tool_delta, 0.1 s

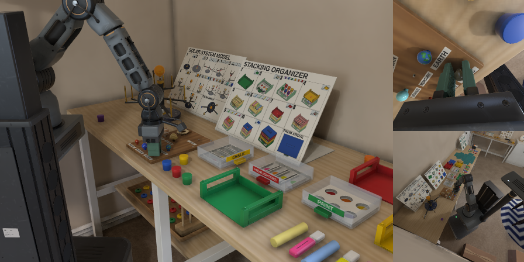R -152 496 1080, 0 100 0, -10 0 -100, 16. Base. Camera 1285, -1 37 93, 100 2 0

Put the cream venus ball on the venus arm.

R500500498500500500495 B500500500
